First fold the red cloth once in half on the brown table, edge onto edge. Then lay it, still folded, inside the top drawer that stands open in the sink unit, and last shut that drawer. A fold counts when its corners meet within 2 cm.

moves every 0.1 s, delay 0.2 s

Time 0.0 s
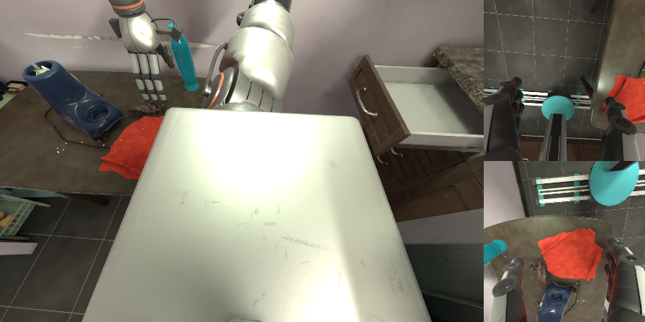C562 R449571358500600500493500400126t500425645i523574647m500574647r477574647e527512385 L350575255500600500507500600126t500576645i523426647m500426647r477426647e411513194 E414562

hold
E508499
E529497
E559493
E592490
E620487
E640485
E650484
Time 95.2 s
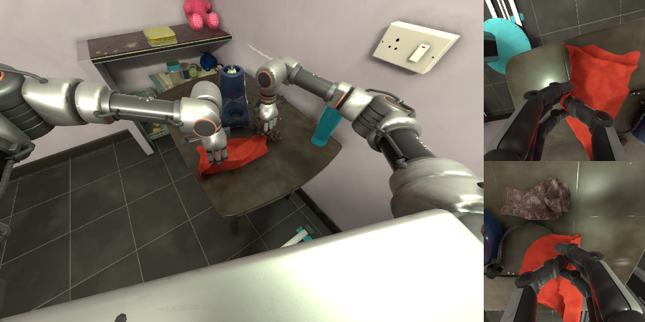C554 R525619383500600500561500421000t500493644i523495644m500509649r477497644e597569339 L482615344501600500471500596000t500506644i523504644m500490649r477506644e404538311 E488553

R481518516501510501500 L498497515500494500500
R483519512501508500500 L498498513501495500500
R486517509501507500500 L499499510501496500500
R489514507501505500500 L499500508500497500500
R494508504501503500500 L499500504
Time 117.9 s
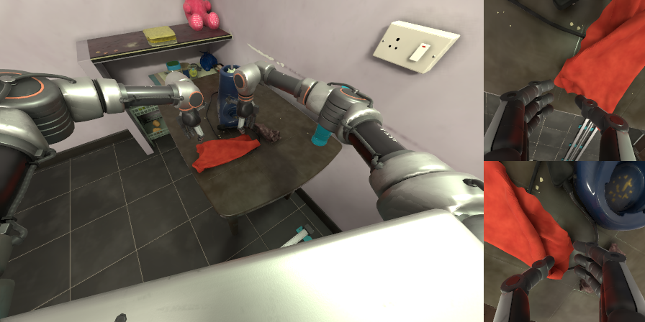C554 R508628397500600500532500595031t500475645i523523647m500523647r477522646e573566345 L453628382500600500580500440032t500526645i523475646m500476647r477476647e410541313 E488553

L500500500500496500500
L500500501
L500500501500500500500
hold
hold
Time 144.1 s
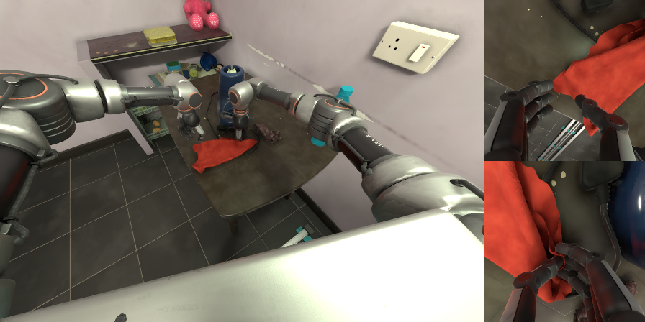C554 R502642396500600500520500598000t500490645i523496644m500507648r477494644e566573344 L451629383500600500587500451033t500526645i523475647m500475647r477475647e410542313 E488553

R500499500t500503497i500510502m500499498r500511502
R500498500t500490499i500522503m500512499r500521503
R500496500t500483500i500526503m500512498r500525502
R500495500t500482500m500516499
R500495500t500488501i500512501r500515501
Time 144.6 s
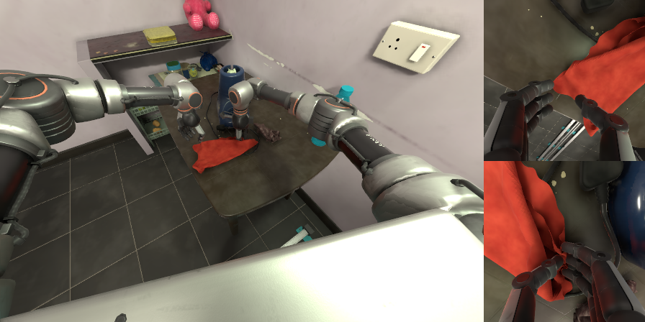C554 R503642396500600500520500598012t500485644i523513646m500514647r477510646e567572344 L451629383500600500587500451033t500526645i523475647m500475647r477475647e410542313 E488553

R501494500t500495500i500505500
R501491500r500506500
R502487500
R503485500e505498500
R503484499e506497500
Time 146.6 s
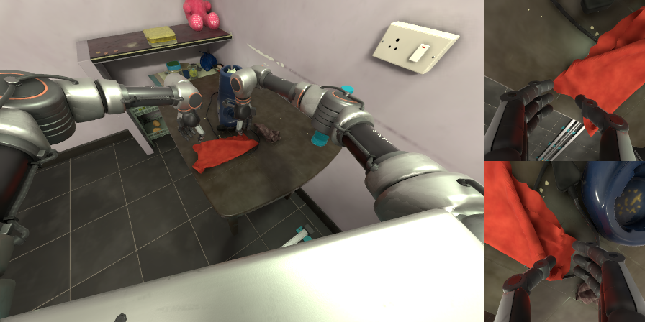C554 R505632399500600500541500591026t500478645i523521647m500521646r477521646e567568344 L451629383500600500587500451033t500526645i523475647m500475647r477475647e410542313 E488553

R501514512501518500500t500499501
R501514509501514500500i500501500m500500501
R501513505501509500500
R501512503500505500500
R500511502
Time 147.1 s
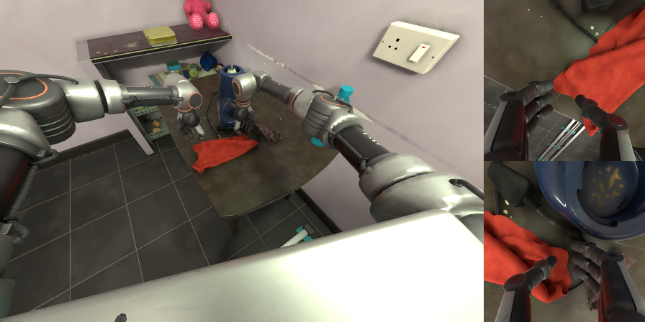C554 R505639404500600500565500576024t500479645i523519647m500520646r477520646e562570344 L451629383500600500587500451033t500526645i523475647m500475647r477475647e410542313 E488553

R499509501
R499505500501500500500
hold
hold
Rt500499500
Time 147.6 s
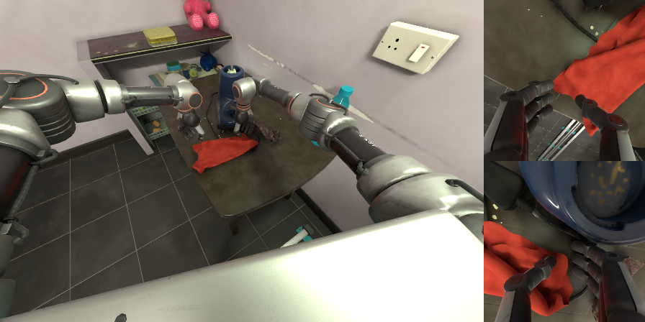C554 R505643405500600500567500574024t500479645i523520646m500520647r477520646e560572344 L451629383500600500587500451033t500526645i523475647m500475647r477475647e410543314 E488553

hold
hold
hold
R500502499t500503500i500496500m500495500r500496500
R499501499t500504500i500495500
R498501498m500495500r500496500
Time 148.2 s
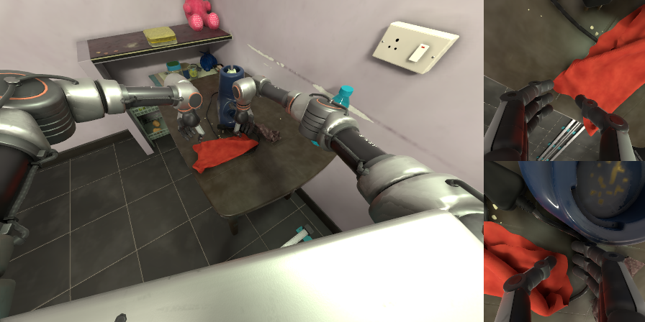C554 R505643405499600500567500574024t500479644i523520646m500520647r477520646e560572344 L451629383500600500587500451033t500526645i523475647m500475647r477475647e410543313 E488553

R498501498t500504501i500495500m500494500r500496500
R499501498t500504501i500495500m500495500r500496500
R499501498i500495500m500494500r500496500
R499501498t500504500i500495500m500494500r500496500
R499502498t500505500i500495500m500494500r500496500
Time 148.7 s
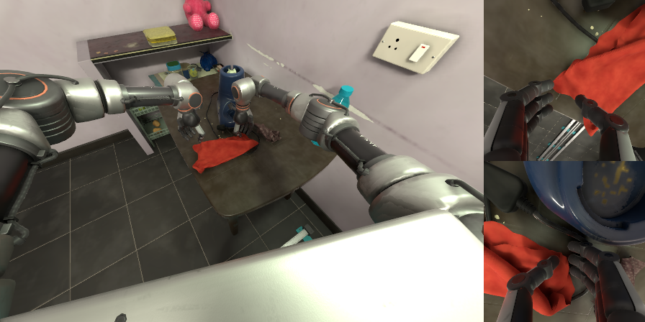C554 R505643404500600501567500574011t500484645i523514647m500513647r477514646e560572343 L451629383500600500587500451033t500526645i523475647m500475647r477475647e410542313 E488553

R498502498t500505500i500495500m500494500r500495500
Rt500504500i500495500m500494500r500495500
Rt500504500i500495500m500494499r500495500
Rt500505500i500495500r500495500
R500502500t500501500i500494500m500496499r500495500
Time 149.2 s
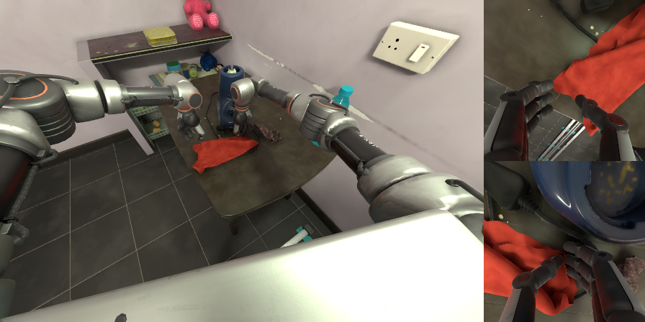C554 R504643404500600501567500574000t500489645i523507647m500506648r477508647e561573344 L451629383500600500587500451033t500526645i523475647m500475647r477475647e410542313 E488553

Rr500495500
R500502500t500504498i500499499m500495498r500499499
Rt500509496i500497498m500492497r500498498
Rt500514494i500496497m500490495r500496497
Rt500515493i500495497m500489495r500495498
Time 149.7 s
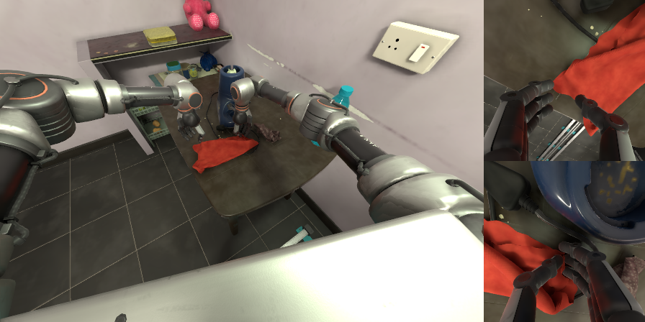C554 R504643403500600501567500574000t500490645i523501646m500506648r477502646e560572343 L451629383500600500587500451033t500526645i523475647m500475647r477475647e410542313 E488553

Ri500496498
R500501500
R500499498
R499496496
R498491494
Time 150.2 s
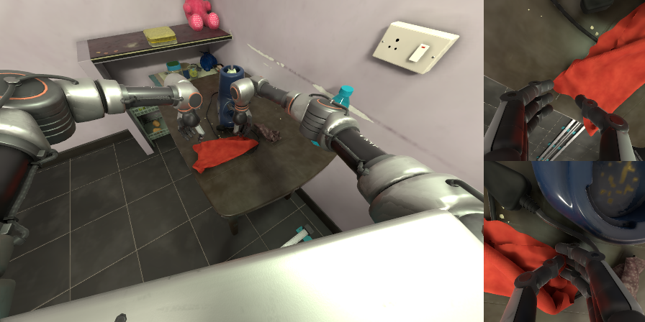C554 R504642403500600501567500574000t500492645i523496643m500508648r477498644e561572343 L451629383500600500587500451033t500526645i523475647m500475647r477475647e410542313 E488553

R498488493
R498490494
R498494496
hold
R500499500
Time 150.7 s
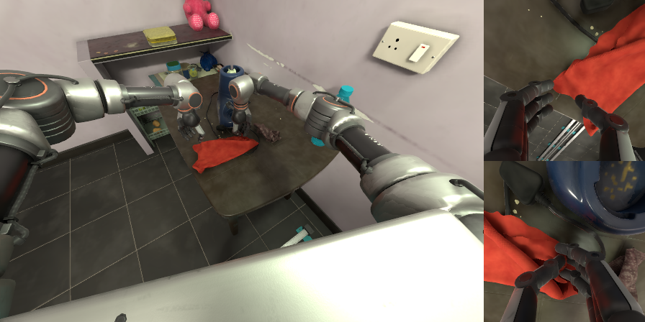C554 R503638400500600501567500574000t500493644i523495643m500508648r477497644e564571344 L451629383500600500587500451033t500526645i523475647m500475647r477475647e410542313 E488553

hold
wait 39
R500504500
R500507500
R499509500
R499508500
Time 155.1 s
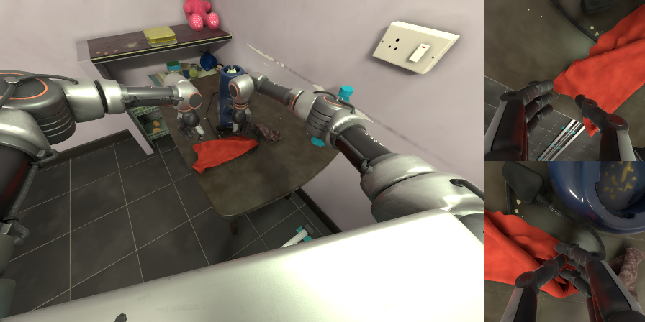C554 R503639400500600500567500574000t500493644i523495643m500508648r477497644e564572344 L451629383500600500587500451033t500526645i523475647m500475647r477475647e410542313 E488553

R500505499
hold
hold
hold
hold
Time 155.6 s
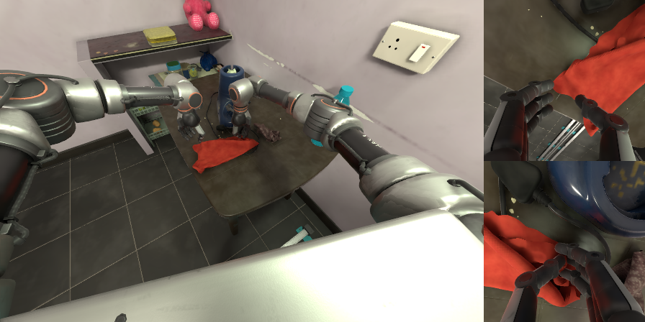C554 R503642400500600501567500574000t500493644i523495643m500508648r477497644e563573343 L451629383500600500587500451033t500526645i523475647m500475647r477475647e410542313 E488553

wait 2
R500500501t500511495i500502501m500488495r500501500
R501500501t500500498i500511503m500498497r500511502
R501499501t500485501i500526504m500513499r500519503
R501499502t500477501i500530503m500518499r500530503
R501499502t500475501i500523501m500517499
R502499502t500484500i500515499m500514499r500517500
R502497502
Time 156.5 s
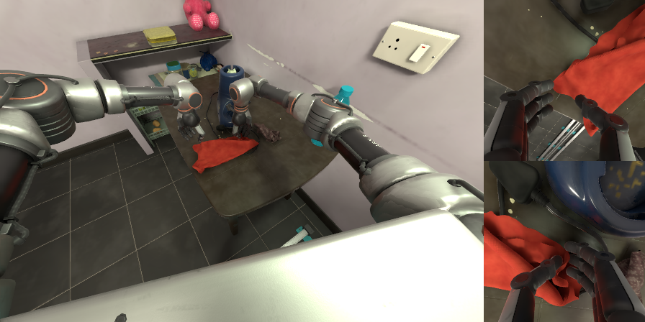C554 R503641400500600500567500574022t500480645i523519647m500520647r477518647e563572344 L451629383500600500587500451033t500526645i523475647m500475647r477475647e410542313 E488553

R501495501i500504500
R501491500
R500488500
R498484499
R498482498
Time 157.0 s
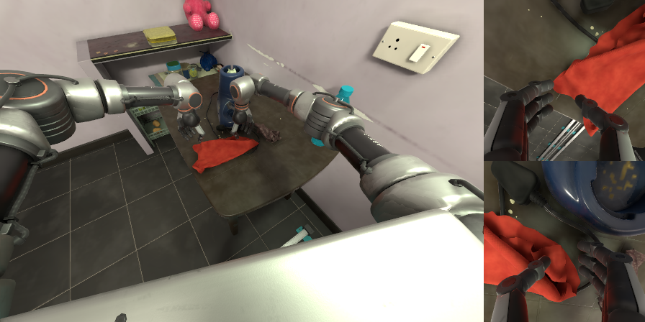C554 R504639401500600501567500574044t500469645i523530647m500530646r477530647e564571344 L451629383500600500587500451033t500526645i523475647m500475647r477475647e410542313 E488553

R497483497
R497486497
R498492499
R499497500
hold
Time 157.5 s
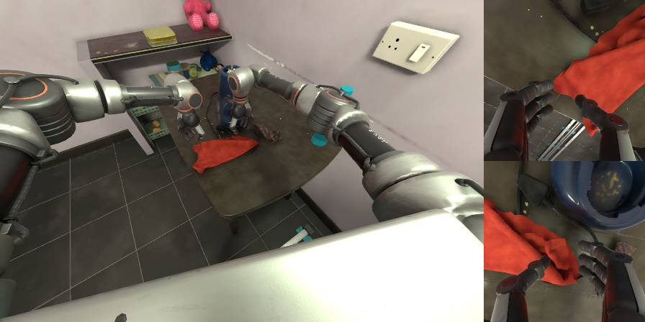C554 R502630400500600501567500574044t500468645i523530647m500530646r477530646e565567345 L451629383500600500587500451033t500526645i523475647m500475647r477475647e410542313 E488553

hold
R498502500500507500500t500503500i500497500m500498500r500497500
R495504500500515499500t500508500i500491500m500492500r500492500
R493506500500521499500t500512500i500488500m500489500r500488500
R492507500501525499500t500511500i500489500m500489500r500489500
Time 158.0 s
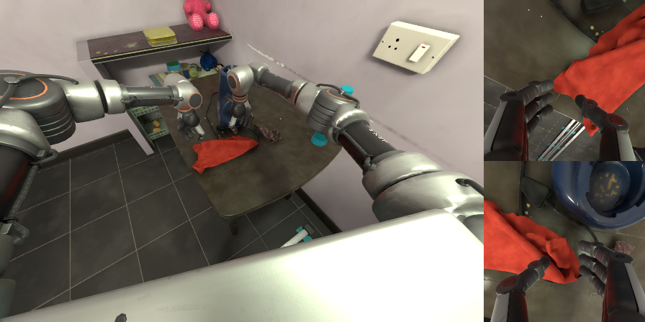C554 R502630400500600501570500571044t500469645i523529647m500530646r477530646e564567345 L451629383500600500587500451033t500526645i523475647m500475647r477475647e410542313 E488553

R491508500501528498500t500503500i500498500m500499500r500499500
R491509500501530498500t500507498i500496499m500497499r500497499
R490509500501529499500t500503500i500498500m500497500r500497500
R492509501501526499500t500504499i500497499m500497500r500497500
R493510501500521499500t500507498i500496499m500496499r500496499
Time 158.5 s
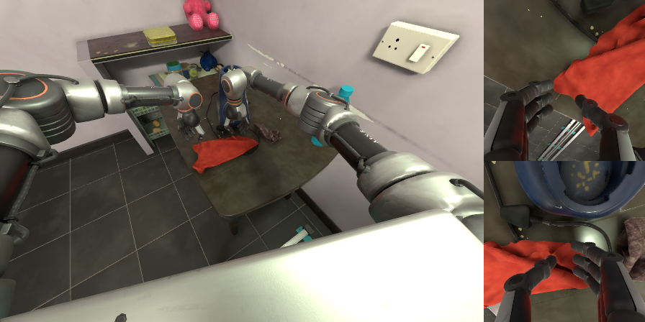C554 R497634400503600501597497525023t500480644i523518646m500520646r477520646e556569344 L451629383500600500587500451033t500526645i523475647m500475647r477475647e410542313 E488553

R495512500500516499500t500500501i500499500m500498500r500499500
R497513500501510499500t500502500i500499500m500499500r500498500
R499513500501506500500t500497502i500501501m500500501r500500501
R500511500500503500500t500498501
R500508500500502500500
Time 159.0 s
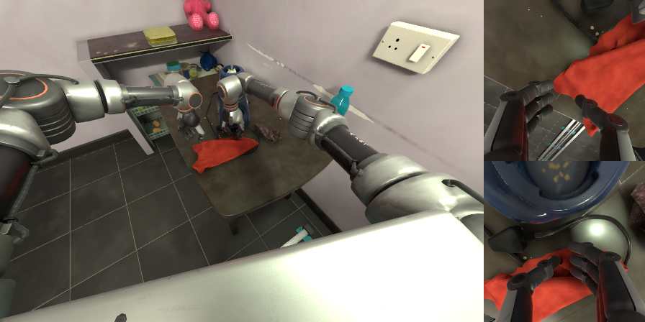C554 R494640400505600500600495493015t500484644i523515646m500517646r477516646e550571342 L451629383500600500587500451033t500526645i523475647m500475647r477475647e410542313 E488553

R500505500
hold
hold
Rt500497501
hold
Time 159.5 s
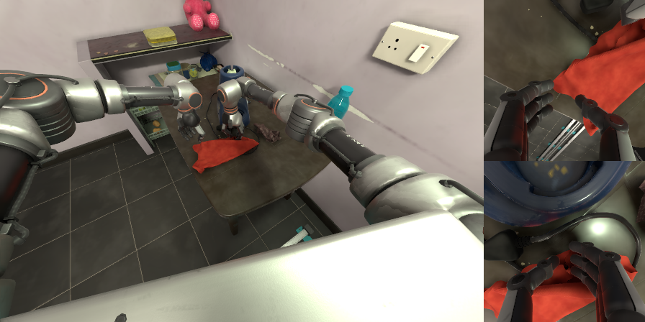C554 R494643400504600500599496491016t500484644i523516647m500517647r477516647e550572342 L451629383500600500587500451033t500526645i523475647m500475647r477475647e410543313 E488553

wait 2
Rt500496501
hold
Rt500496502
Rt500490502i500506500m500505500r500507500
R502502500t500483501i500511500m500510500r500513499
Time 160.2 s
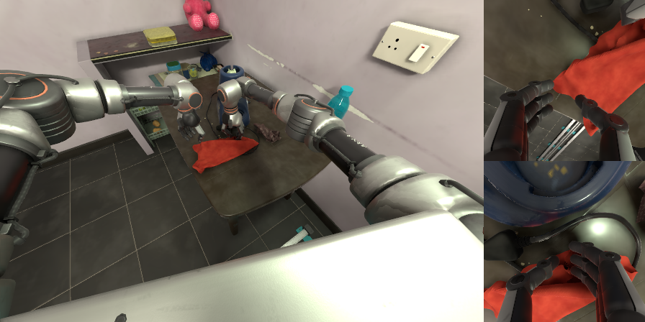C554 R494643400504600500599496491016t500483644i523516647m500517647r477516647e550572342 L451629383500600500587500451033t500526645i523475647m500475647r477475647e410543314 E488553

R504502500t500481501r500515499
R504503500t500482501r500508500
R503503500t500486500r500502500
R503503500r500498501
R503503500t500501500i500498500m500498500r500499500
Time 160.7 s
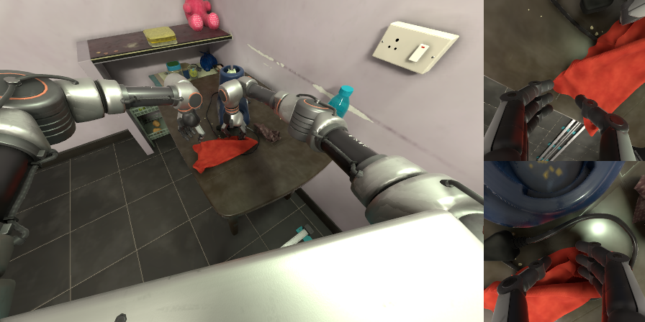C554 R495643400504600500599496490041t500468645i523527647m500526647r477529646e552572343 L451629383500600500587500451033t500526645i523475647m500475647r477475647e410543314 E488553

R503503499t500511499i500495499m500496499r500498500
Rt500517498i500493499m500493499r500496499
R502503500t500517497i500493498m500494498r500496499
R502500500m500495499r500496499
R501495500500498500500t500505500i500497500r500497500
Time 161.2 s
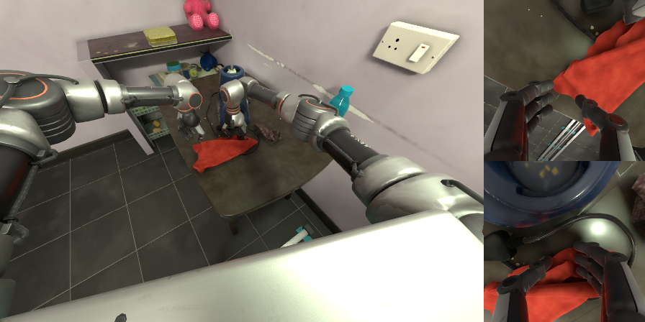C554 R496643400504600500599496490027t500477643i523521646m500521646r477525646e553572343 L451629383500600500587500451033t500526645i523475647m500475647r477475647e410542313 E488553

R500490500500496500500t500500501
R501487500500494500500t500498502m500499501
R501486500500490501500t500492503i500506501m500506502r500502501
R502487500499486501500t500490502i500508501m500508502r500505501
R503489500499481501500t500492501m500508501
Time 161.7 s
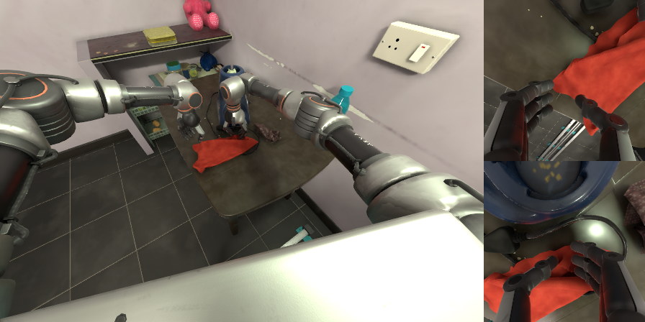C554 R497638400504600501600496500022t500480644i523519646m500519646r477523646e556570344 L451629383500600500587500451033t500526645i523475647m500475647r477475647e410542313 E488553

R503491500500476501500
R504492500500472501500
R505493501499470501500
R505494501499470501500i500501500
R504495500499470501500
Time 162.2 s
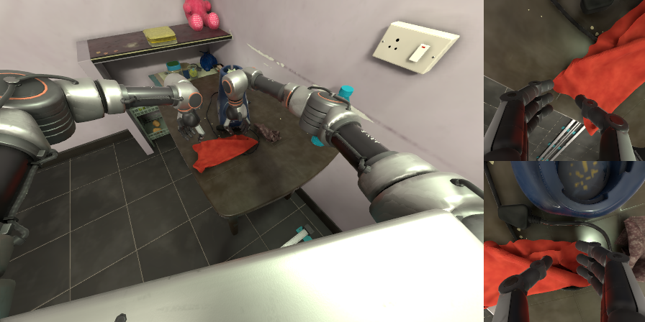C554 R499633400502600501589498545038t500472645i523526647m500527647r477527647e560568344 L451629383500600500587500451033t500526645i523475647m500475647r477475647e410542313 E488553

R505495500500470500500
R505495500500472500500
R504495500499476501500
R503496501499480501500
R502497501500487500500
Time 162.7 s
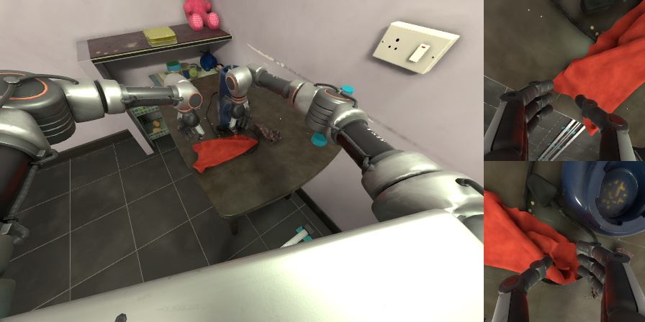C554 R501630400500600501554500584038t500472645i523527647m500527647r477527647e564566345 L451629383500600500587500451033t500526645i523475647m500475647r477475647e410542313 E488553

R501499500500494500500
hold
hold
hold
hold
